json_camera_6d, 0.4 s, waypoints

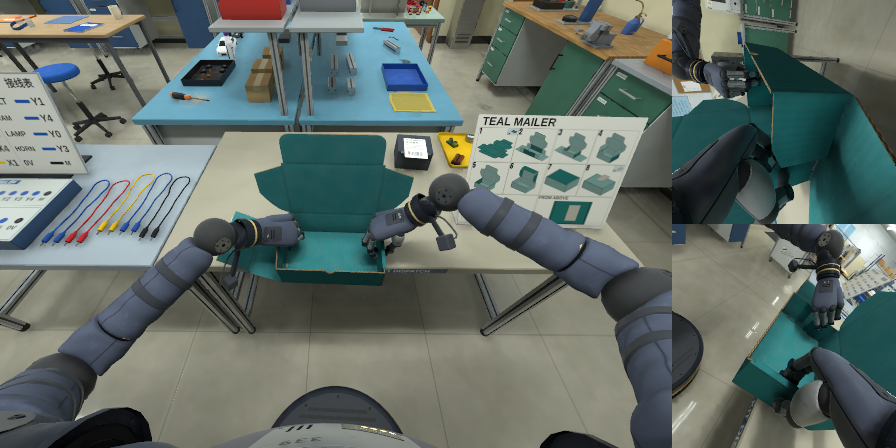R 113 71 634, 0 63 77, -100 -3 3, 8, tips 14 37 124, 23 60 124, 6 60 123, -11 44 56, -22 42 51. L -123 21 680, 4 -13 99, -100 -6 3, 0, tips 16 -37 106, 19 -50 108, 6 -45 63, -10 -43 56, -22 -42 51. Base. Head 2 50. Camera 586, 0 -64 -77
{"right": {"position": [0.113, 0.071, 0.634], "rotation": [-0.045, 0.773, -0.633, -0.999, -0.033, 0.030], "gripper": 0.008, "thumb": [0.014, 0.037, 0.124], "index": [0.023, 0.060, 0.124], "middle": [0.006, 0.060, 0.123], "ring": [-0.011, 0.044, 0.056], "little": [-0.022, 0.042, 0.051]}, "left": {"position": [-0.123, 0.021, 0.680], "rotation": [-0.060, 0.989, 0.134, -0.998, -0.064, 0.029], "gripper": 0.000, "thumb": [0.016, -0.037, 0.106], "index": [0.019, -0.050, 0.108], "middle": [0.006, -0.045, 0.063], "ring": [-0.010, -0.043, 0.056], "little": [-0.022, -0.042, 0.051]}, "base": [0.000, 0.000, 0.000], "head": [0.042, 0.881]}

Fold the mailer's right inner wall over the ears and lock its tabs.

{"right": {"position": [0.113, 0.076, 0.641], "rotation": [-0.046, 0.773, -0.632, -0.999, -0.036, 0.028], "gripper": 0.015, "thumb": [0.015, 0.032, 0.124], "index": [0.023, 0.061, 0.125], "middle": [0.007, 0.061, 0.125], "ring": [-0.010, 0.040, 0.064], "little": [-0.021, 0.040, 0.057]}, "left": {"position": [-0.123, 0.021, 0.682], "rotation": [-0.061, 0.989, 0.132, -0.997, -0.066, 0.028], "gripper": 0.000, "thumb": [0.018, -0.058, 0.091], "index": [0.024, -0.031, 0.092], "middle": [0.006, -0.045, 0.063], "ring": [-0.011, -0.043, 0.055], "little": [-0.022, -0.042, 0.051]}, "base": [0.000, 0.000, 0.000], "head": [0.043, 0.881]}
